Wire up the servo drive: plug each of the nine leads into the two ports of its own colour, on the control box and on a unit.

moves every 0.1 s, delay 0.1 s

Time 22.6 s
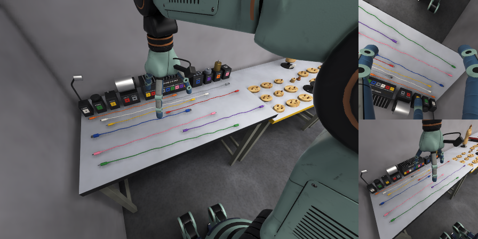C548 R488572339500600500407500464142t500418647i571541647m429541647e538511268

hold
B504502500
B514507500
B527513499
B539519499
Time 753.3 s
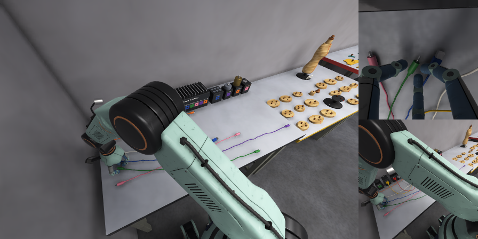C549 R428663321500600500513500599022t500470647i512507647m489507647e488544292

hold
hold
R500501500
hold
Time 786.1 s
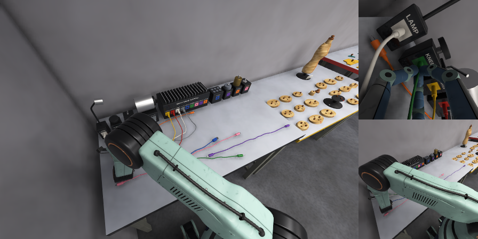C549 R416657363461516591574446541003t500492646i508506645m491506646e475568295

hold
Rt500500499i498497501m502497500
Ri498496500m504496498
R499500504i497495500m505495498
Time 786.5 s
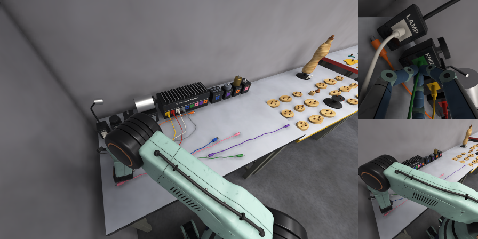C549 R416657363461515591574446541003t500491647i507505647m491505648e475568295

R499501504t500503499i498495500m508494496
Rt500505498i498496499m510494495
R498502505t500508497i499497498m512495493
hold
R497502505
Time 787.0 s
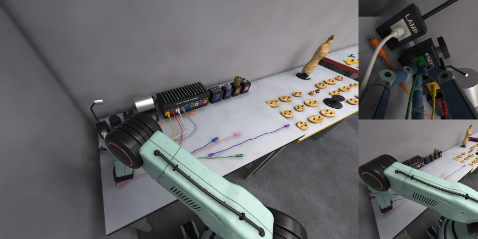C548 R415655361460515591574446541002t500490647i507503647m491504648e474567293

R497501504t500503499i499501499m502500499
Rt500504499m503500499
R497500505t500505498m505499497
R497499505t500505498i498499500m507497497
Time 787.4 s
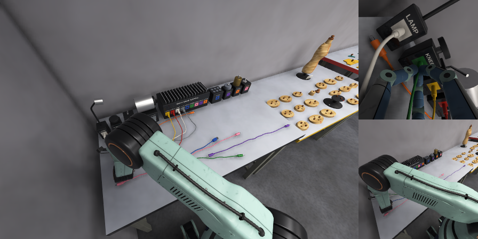C549 R416657363460515591574446541003t500491647i507505646m491506647e475568296

R498499505t500505498i498498501m509495496
Rt500505497i498497501m511493495
hold
hold
R499500504t500501500i501500500m503498499
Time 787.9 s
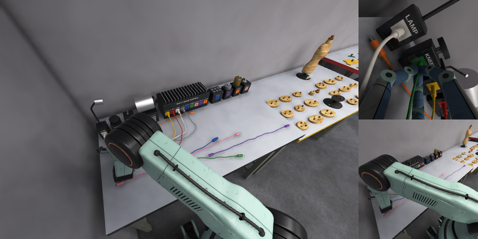C548 R415655361460515591574446541002t500491647i506504647m491505648e474567293

R499500503t500502499i501500499m505498497
R500500502t500503499i501500499m507497496
R501500500t500505498i501500499m509496495
R501500499t500506497m510495494
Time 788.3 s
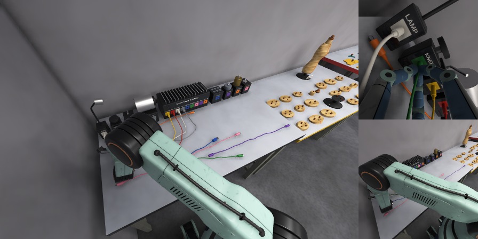C549 R417657363461515591574446541003t500491647i508504646m491505647e475568295

R500500498t500507497i499499500m511494494
R500500498
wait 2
Rt500488498i509505499m491505499
Rt500489497
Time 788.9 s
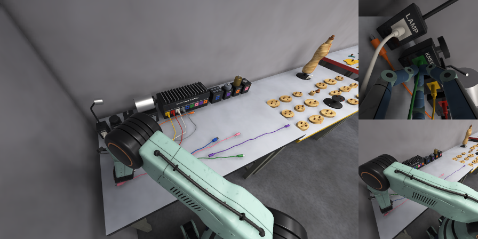C549 R417657363461515591574446541003t500492647i509505647m492506647e475568295

Rt500489497i509505499m491505499
Rt500493501i507504501m493503501
Rt500498502m498500501
Rt500501503i502501501
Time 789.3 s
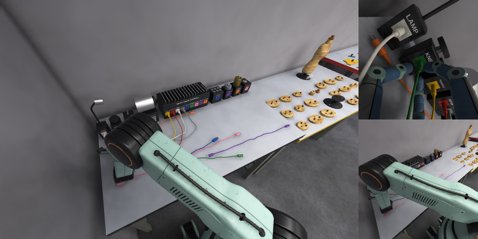C549 R417657363460515591574446541025t500480644i518510646m483511646e475568295

Rt500502501
Rm501499500
Rt500501500
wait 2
R501496499
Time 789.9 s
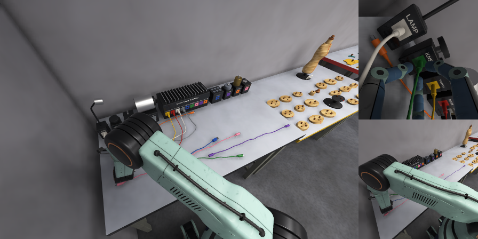C549 R417657363460515591574446541025t500481647i520511647m484510647e475568295

R502490497
R504482493500499500500
R506476489498498501500
R508471485493498504500
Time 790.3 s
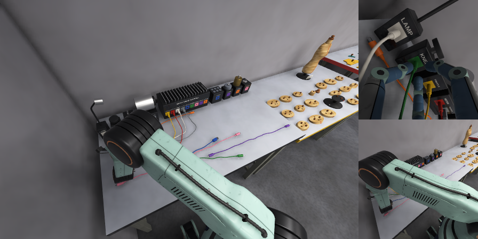C549 R418652361460515590573446542025t500481647i520511647m484510647e477563294

R510470484488497506500
R513474488486498507500
R517481494485500508500
R520485498485501508500
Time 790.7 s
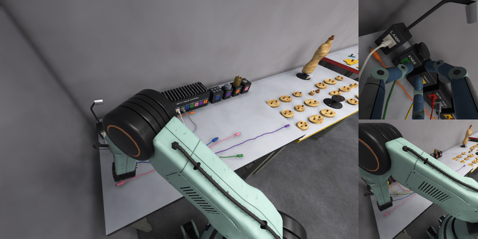C549 R422640355455525586575459552025t500481647i520511647m484510647e485546290

R521487500485502508500
R523488502485503508500
R523489503485504507500
R524490504486505507500
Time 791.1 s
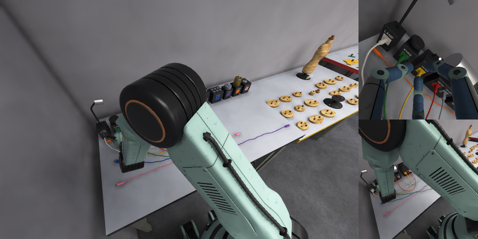C549 R431635354453538579581482556025t500481647i520511647m484510647e497533289

R525490504486506507500
R526491504486506507500
R528491504486507507500
R530494502486508505500
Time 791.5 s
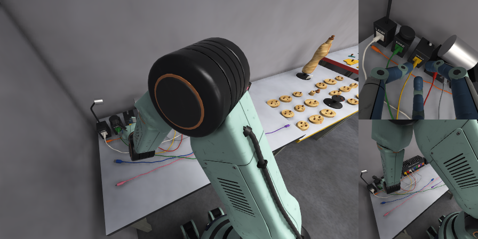C549 R443631356454550574586503551025t500481647i520511647m484510647e509524287

R531496500486508505500
R533497499486509505500
R534499498486510504500
R535500499487510504500
